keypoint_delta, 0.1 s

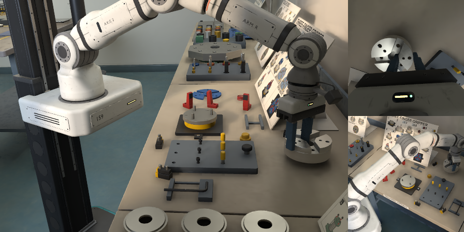R 280 414 781, -1 100 0, -87 -1 -50, 38. Base. Camera 468, -2 39 92, 100 5 0

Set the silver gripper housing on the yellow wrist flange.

R474457525484500501519501497 B500500500
